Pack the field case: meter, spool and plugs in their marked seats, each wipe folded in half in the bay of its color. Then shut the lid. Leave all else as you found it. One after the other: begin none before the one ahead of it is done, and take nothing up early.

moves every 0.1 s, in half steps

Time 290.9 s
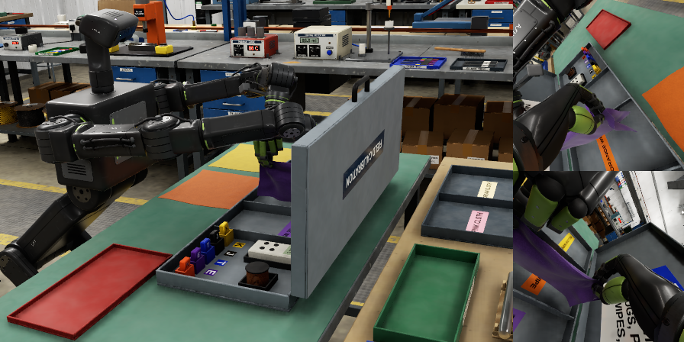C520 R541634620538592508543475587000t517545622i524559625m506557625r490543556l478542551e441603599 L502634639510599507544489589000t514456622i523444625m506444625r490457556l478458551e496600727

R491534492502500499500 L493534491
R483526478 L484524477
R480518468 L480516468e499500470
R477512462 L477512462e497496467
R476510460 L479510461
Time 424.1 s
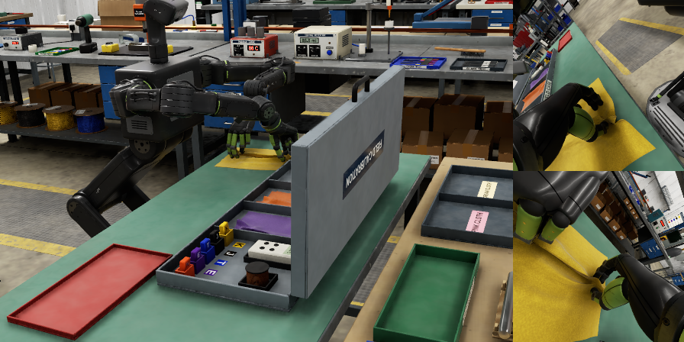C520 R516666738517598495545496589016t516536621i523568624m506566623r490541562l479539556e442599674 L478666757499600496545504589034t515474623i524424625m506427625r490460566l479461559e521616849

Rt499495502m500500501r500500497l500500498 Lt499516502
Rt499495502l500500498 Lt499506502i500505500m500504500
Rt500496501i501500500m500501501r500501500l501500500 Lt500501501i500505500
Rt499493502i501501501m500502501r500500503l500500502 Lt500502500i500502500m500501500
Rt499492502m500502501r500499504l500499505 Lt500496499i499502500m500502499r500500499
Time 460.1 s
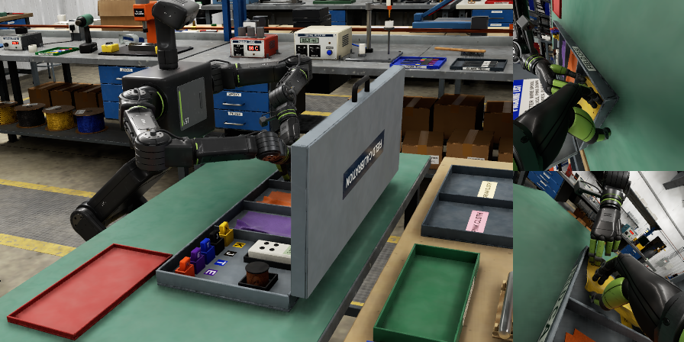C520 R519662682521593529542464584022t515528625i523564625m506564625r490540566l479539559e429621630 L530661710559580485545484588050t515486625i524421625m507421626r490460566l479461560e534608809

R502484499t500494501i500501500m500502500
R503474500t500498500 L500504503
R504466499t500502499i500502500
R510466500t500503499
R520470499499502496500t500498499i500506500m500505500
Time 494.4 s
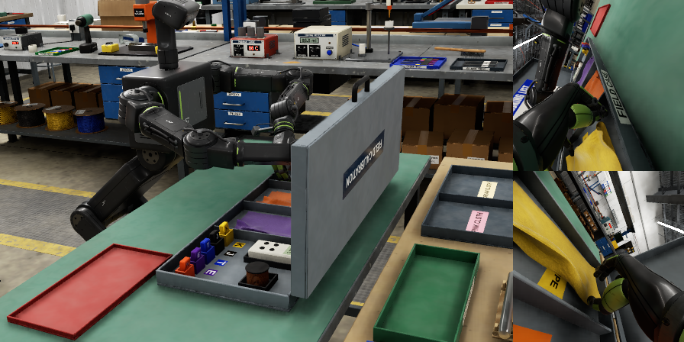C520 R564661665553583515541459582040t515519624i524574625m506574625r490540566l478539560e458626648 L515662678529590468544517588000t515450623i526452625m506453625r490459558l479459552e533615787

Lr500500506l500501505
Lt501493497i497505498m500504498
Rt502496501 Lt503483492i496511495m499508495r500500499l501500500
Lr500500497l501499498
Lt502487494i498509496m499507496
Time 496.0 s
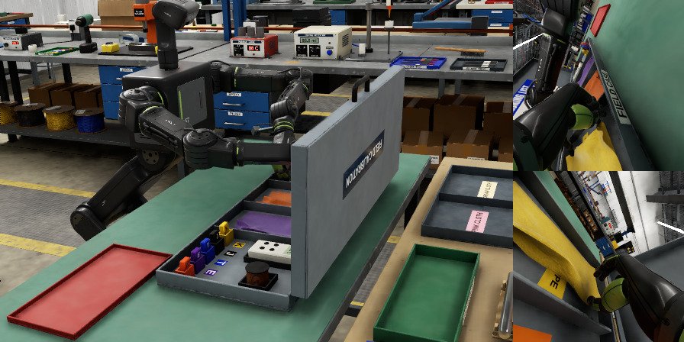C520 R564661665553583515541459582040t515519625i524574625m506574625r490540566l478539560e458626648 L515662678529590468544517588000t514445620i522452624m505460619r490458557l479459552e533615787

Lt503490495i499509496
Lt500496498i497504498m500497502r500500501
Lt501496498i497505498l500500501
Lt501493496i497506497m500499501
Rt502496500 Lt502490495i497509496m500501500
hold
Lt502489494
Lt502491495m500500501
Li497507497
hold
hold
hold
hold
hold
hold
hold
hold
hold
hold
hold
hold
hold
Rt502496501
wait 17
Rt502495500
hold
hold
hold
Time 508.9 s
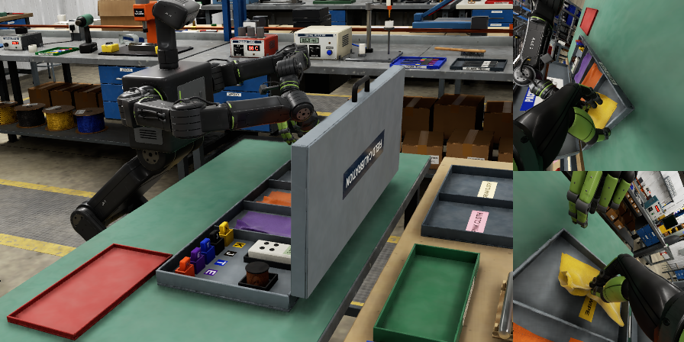C520 R538652679512599493545501589000t515539625i524547625m506550627r491540559l479540553e452604641 L524641714536591481546500589050t515486624i524421625m506421625r490460566l479461560e533600817

Rr500501498l500501498
hold
Rr499501499l500501499
R498498501r499501499l500501499
hold
Rr500501499
Rr500501499
Rr500502499
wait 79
R497500500497500502500
R496500498492500503500
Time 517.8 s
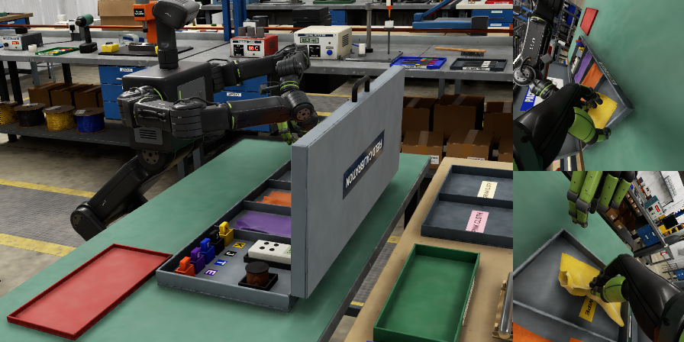C520 R538653679512599492545501589000t515539625i524547625m506550627r490543556l478541551e452604641 L524641714536591481546500589050t515486624i524421625m506421625r490460566l479461560e533600817

R495504494491500505500
R493508491489500506500
R492510486491500505500
R492510486494500502500t504534484
R491510489t503526488i496492496m499488492r500499502l500499501
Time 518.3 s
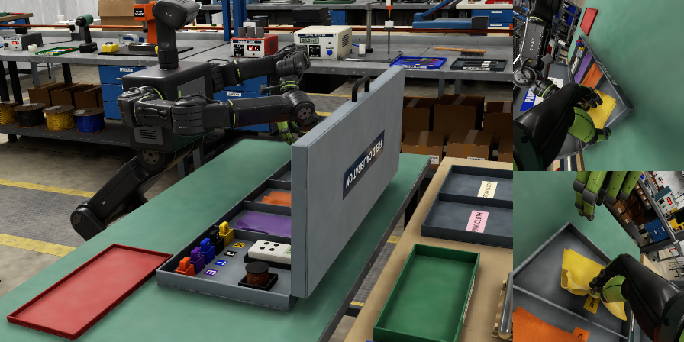C520 R536655676508599485545510589000t515539625i524547625m506550627r490543556l478541551e452603642 L524641714536591481546500589050t515486624i524421625m506421625r490460566l479461560e533600817

R491508492t501512495i498500499m500498496r500499504l501498506
R494502492502500499500t501492499i501514501m501512498r500497507l501498505
R496494495503500498500t502499499i502509501m502507499r500498507
R496486498508500497500t502486500i501522500m501518500r500499505l500500502
R496482498511500494500t500495500i500507499m500505501r500500502l500500502
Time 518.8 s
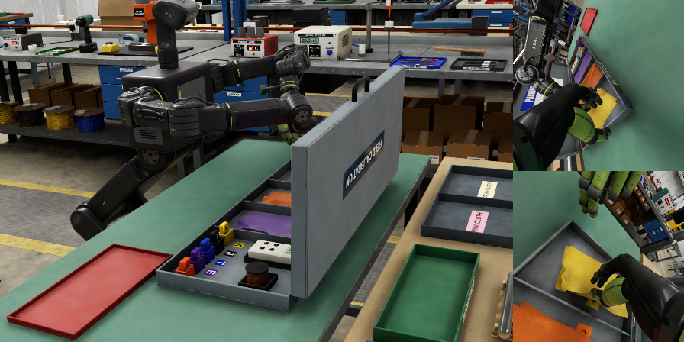C520 R535655674509599487545507589010t515535624i524560626m506560625r490540564l479539556e450604640 L524641714536591481546500589050t515486624i524421625m506421625r490460566l479461560e533600817

R496480498511500494500t500486500i499514499m500513500r500500502
R496478498509500495500t500496500i500502500m500503500l500500502
R496472495509500495500t500491500i500508500m500508500l500500502
R494464492512500493500t500496500i500503500m500504500
R486462483515500493500t500495500i500504500m500505500
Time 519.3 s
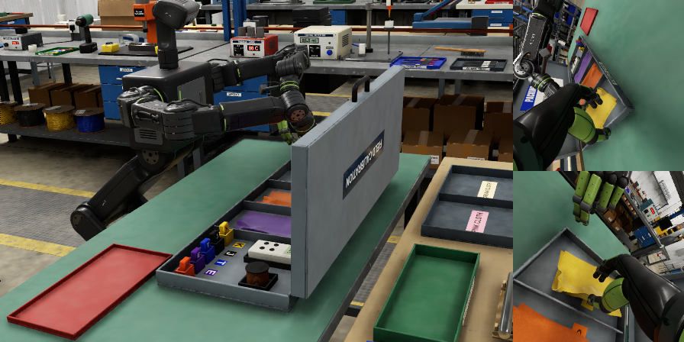C520 R535649673515599497545496589036t515522624i524572625m506572625r490540566l479539559e446605638 L524641714536591481546500589050t515486624i524421625m506421625r490460566l479461560e533600817

R479464473515500493500m500502500
R470466462512500493500
R464468455512500493500
R459470448513500494500
R461472447512500496500
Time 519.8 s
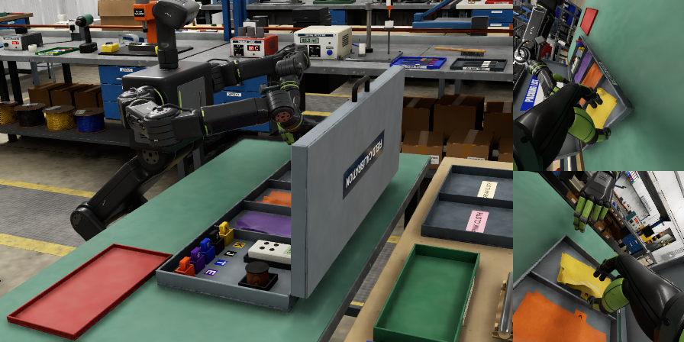C520 R527640663521597510544482588040t515519624i524574625m506574625r490540566l479539560e436607632 L524641714536591481546500589050t515486624i524421625m506421625r490460566l479461560e533600817

R466476458509500495500
R475482471508500497500
R487488487
hold
hold
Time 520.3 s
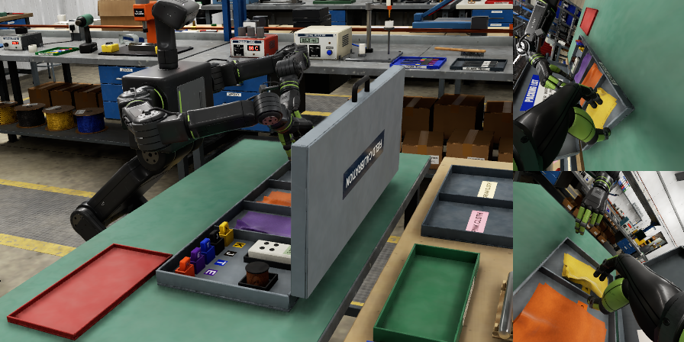C520 R522636656523596515544476586040t515519624i524574625m506574625r490540566l479539560e430607630 L524641714536591481546500589050t515486624i524421625m506421625r490460566l479461560e533600817

R498498501
R501500502 L498498501500498500500
R518506506499500496500 L498500497498492501500
R537516511500502490500 L497500490495486504500t500498500i500501500m500501500
R548520515500504487500 L496502482492478506500t500499500e502494486
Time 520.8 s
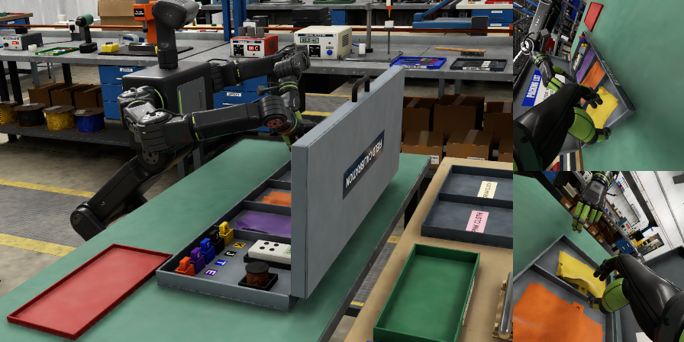C520 R526638657526595515544474586040t515519624i524574625m506574625r490540566l479539560e433609631 L524642713536592482541502591049t515485624i524421625m506421625r490460566l479461560e533600816

R548520515500504487500 L495504478492470506500i500501500e501492479
R546518517500504487500e529512510 L494504477492466506500t500495500i500502500m500502500r500500499
R546520517500504490500 L493504478491466507500t500497500i500503500m500503500r501500500
R550518514498504488500 L494502477488466507500t500494500r500500499
R548522515500502487500 L496504475491466507500t500499500i500502500m500502500r500500501
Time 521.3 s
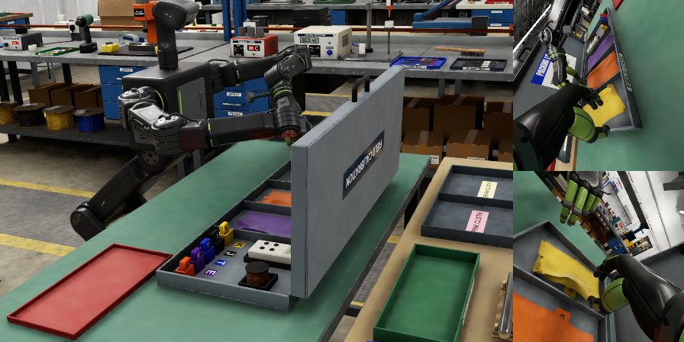C520 R542645661538592514543469585040t515519624i524574625m506574625r490540566l479539560e441612634 L523643706534593485508512599041t515480625i524424625m506424625r490460566l479461560e533599810

R547520514500502487500 L496502475491466507500t500496500i500502500m500502500r499500500
R547520514500504487500 L496502475491466507500t500501500i500501500m500501500
R547520514500504487500 L494504477489466509500t500495499i500502500m500502500r500500499l500500499
R545522515498504488500 L494502477489468506500t500499500i500501500m500501500r501500500l501500500
R542522515500504490500 L494504477489468506500t500495499i500502499m500502499r500500499l500500499
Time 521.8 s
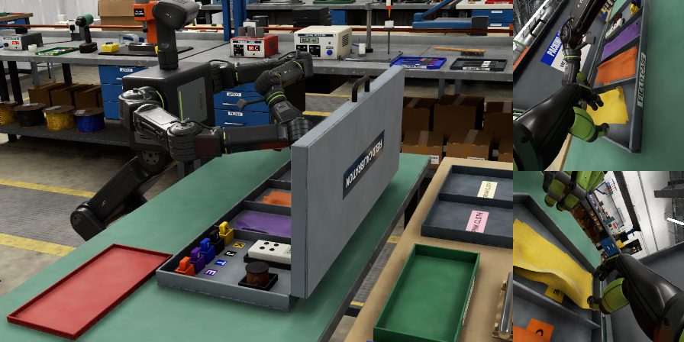C520 R555651664547587513542465583040t515519624i524574625m506574625r490540566l479539560e449618639 L522645699532594487477521595035t515477624i524427625m506427625r490460566l479461559e534603799

R540522512500504490500 L496504475491466507500t500501500i500502500m500502500r500500501l500500501
R529522508499502493500 L496504475491466507500t500497500r499500500l500499500e494506451
R517522505499500496500 L494504477491466507500t500501501i500502501m500502501r500500501l500500501
R507522502 L494502477491466507500t500496500i500501500m500501500r500500499l500500499
R501522502 L494502477491468507500t499500500i500503500m500503500r501500500l500501500
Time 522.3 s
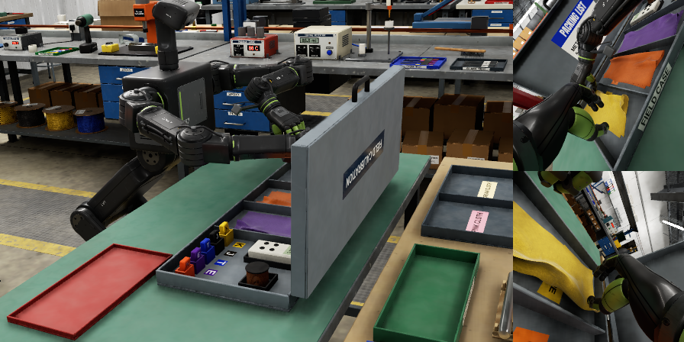C520 R561658665551585512542463583040t515519624i524574625m506574625r490540566l479539560e454623644 L521646692528595489447525581030t515475624i524429625m506429625r490460566l479461559e532605786

R500520500 L494504477491468507500t500496499
R500516500 L495504478491466507500t500501500i500501500m501500500r500500501
R500514503 L495504478491466507500t500496499i500502499m500501499r499500500
R500510503 L497502477491466507500t500502500i500501500m500501500e481506451
L496504475492468506500t500497500i500502500m500503500l500499500
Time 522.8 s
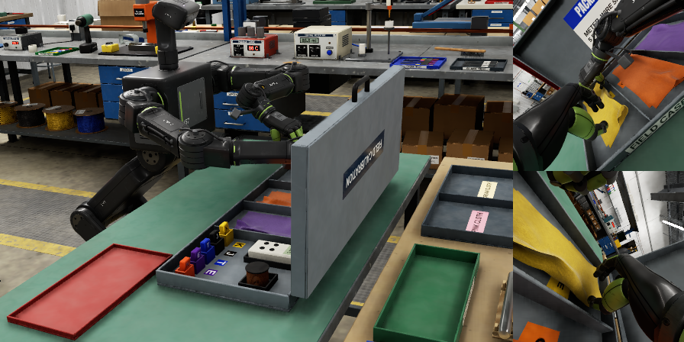C520 R561661665552585512542463583039t514520624i524574625m506574625r490540566l479539560e455625645 L520648685525596489423527558026t515473624i524432625m506432625r490460566l479461559e528608773

L495508478492472506500t500500501
L498514481494478505500t500496500
L500518484495484504500t500501500i500499500
L502524486497490502500t500501500i500501500
Rt501498500 L503526488
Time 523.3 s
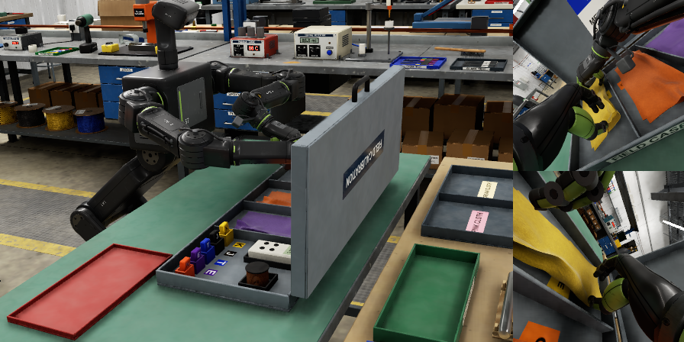C520 R561662665552585512542463583039t514521624i524574625m506574625r490540566l479539560e455625645 L519653680523597489414525544024t515472624i524433625m507434625r490460566l478461559e524612764

L503522490i500501500
L501516494
Rt502497501 L499508498
hold
L500498503
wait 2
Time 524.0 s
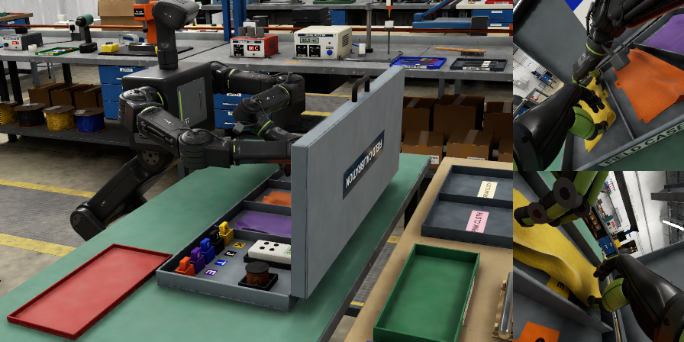C520 R561661665552585512542463583039t515520624i524574625m506574625r490540566l479539560e455625645 L520656679523597488414525544023t515472624i524434625m507434625r490460566l478461559e524615763

Rt502497501
L500504500t500501500i500499500m500499500
Rt502496500 L500514500
L500520497i500499500
L502518499t500501500e498504497
L500514500
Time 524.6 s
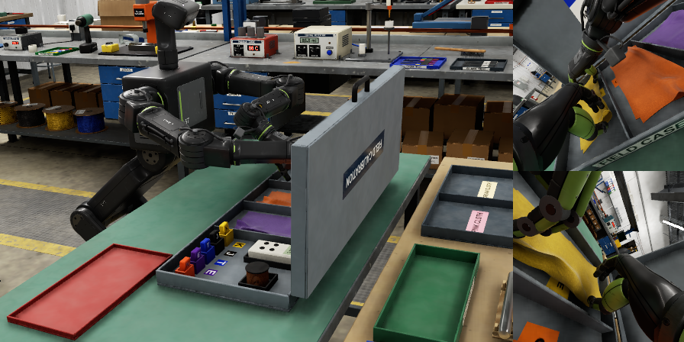C520 R561661665552585512542463583040t515520624i524574625m506574625r490540566l479539560e455625645 L520660678523597489414525544025t515473624i524433625m507433625r490460566l478461559e523616763

L501510502
L500506503
hold
L500498503t500495500i500504500m500505500
hold
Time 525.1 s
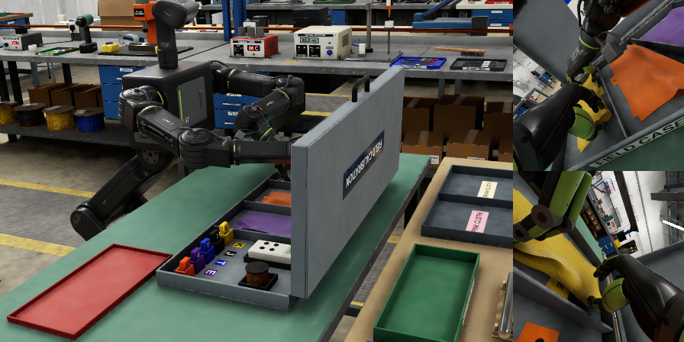C520 R561661665552585512542463583040t515519624i524574625m506574625r490540566l479539560e455625645 L520662678523597488414525544024t515473624i524434625m507434625r490460566l478461559e523617763

Lt500498500i500502500m500501500
Lt501494498i500503499m499502499
Rt502497501 Lt501489497i499505499m499505498r500500497l501500497
Lt501485496i499507498m499507498
Lt501485495i499507498m500507497r500500497
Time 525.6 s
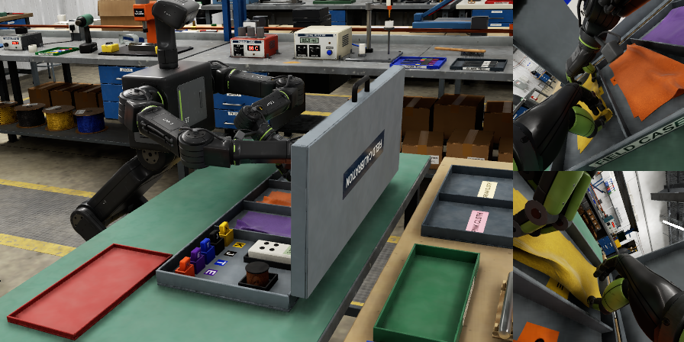C520 R561661665552585512542463583040t515519624i524574625m506574625r490540566l479539560e455625645 L520662678523597488414525544008t516463622i523440624m506440624r490460564l479460558e523617763

Lt502482492i499510496m500509496r500500497l501500498
Lt502485493i499509497m500508497l501500498
Lr500500497l500500498
Lt502486493i498509497m499508497r500499497l500500498
Rt502496500 Lt502485493i498510497l500500498
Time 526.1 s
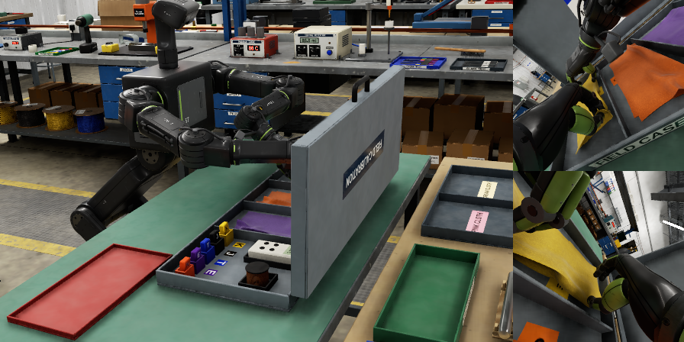C520 R561661665552585512542463583040t515520625i524574625m506574625r490540566l479539560e455625645 L520662678523597488414526544000t516454620i523444623m506445622r490460560l479460554e523617763

Lm500508497r500499497l500499498
L498498504t502484493i499511496m500508497l500499498
L495498507r500499498
Rt502496501 L492498506t502483492i498511496m499509496l500499499
L491498507r500498499
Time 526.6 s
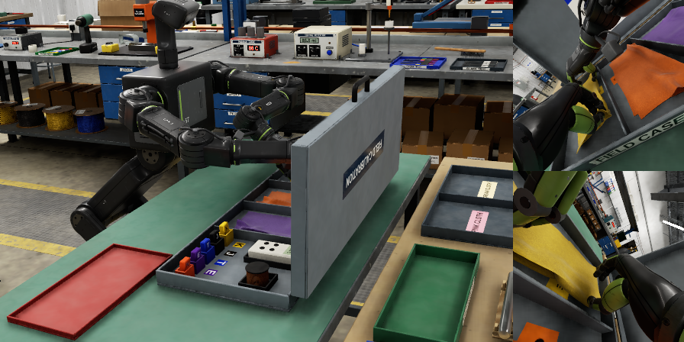C520 R561661665552585512542463583040t515519624i524574625m506574625r490540566l479539560e455625645 L519662678523597488414526544000t517453620i524444624m505448622r490458556l478459551e523617763

L487496510t501483492i497512496
L487496510
L487498510t502483492i498513495m501508496
R498504501 L486498511t502483491i497514494
L489498512
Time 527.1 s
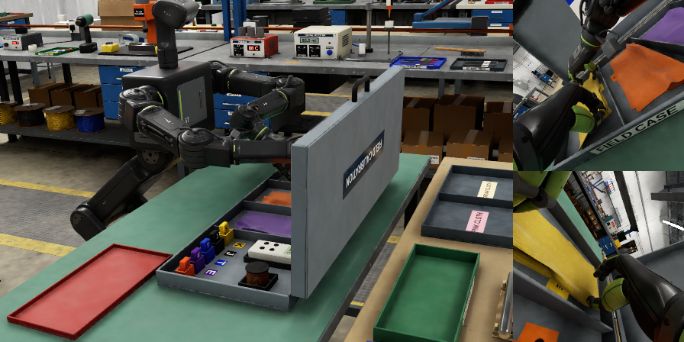C520 R561661665552585512542463583040t516519625i524574625m506574625r490540566l479539560e455624645 L517662681523597488414526543000t518452620i523443625m507448623r490457556l478459551e523617763

L489498509t501483491i497515494
Rt500497500 Lm499509496
hold
L498498504t500482491
Rt500496500 Lt500482491
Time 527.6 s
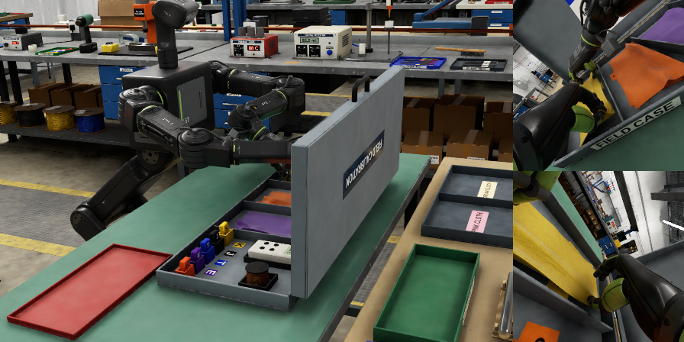C520 R561661665552585512542463583040t516520624i524574625m506574625r490540566l479539560e455625645 L515662682523597488414526544000t518452621i525444625m507449623r490457556l478459551e523618763

hold
L501498502i496515494m498509495
Rt499496501 L504500502
L504500502t499489495i496510496m498505497r500501502l500500501
L502500503t497504501i497501499m499496501r500501504l501503503
L498498504t497519503i499490500m500485502r500502508l501502507
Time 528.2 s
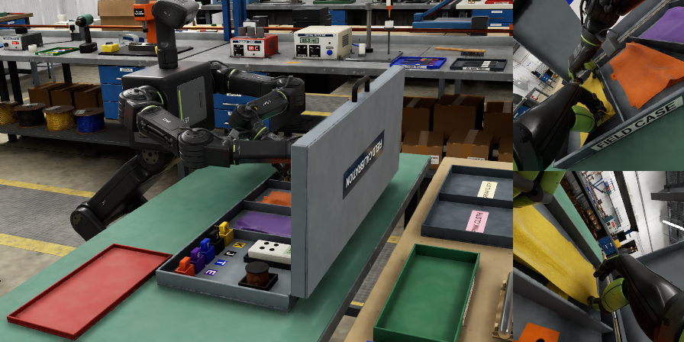C520 R561661665552585512542463583040t515519625i524574625m506574625r490540566l479539560e455625645 L516662682523597488414526544000t518452621i524444625m506450623r490458557l478459552e524618764

L494496505t497517504i500495500m500489503
L492488506t497525503i500488500m500481502l500500504
L491482507t499512501i500492500m500491500r500500502l500500502
Rt500496500 L492480506t500506500i500494500r500500502
L492480506t500503500i500499500
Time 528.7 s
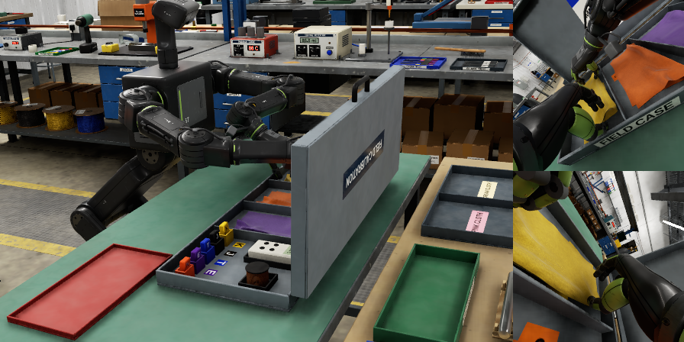C520 R561661665552585512542463583040t515519625i524574625m506574625r490540566l479539560e455625645 L514659683523597488414526544030t515475624i524430625m506430625r490459565l479461559e524617764

L492472506m500501500e500480497
L493462508
L497462512500506500500
L502464519500512500500t500501500i500498500m500498500
Rt501496500 L505474529500518500500m500498500
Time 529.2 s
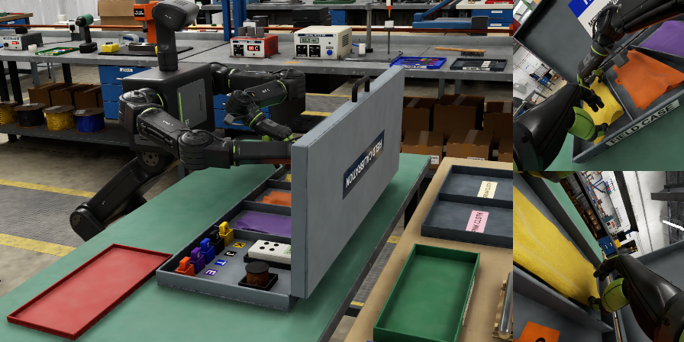C520 R561661665552585512542463583040t514519624i524574625m506574625r490540566l479539560e455625645 L513652684523597488415526546031t515476624i524431625m506431625r490459566l479461559e525612766

L506480536500526500500t500503500i500497500m500497500
Rt502497500 L510484541500532500500
Rt502497501 L511484543500534500500t500503500i500497500m500497500e529490582
L512484544500534500500i500498500m500498500
L512484544500536500500t501503500i500497500m500497500
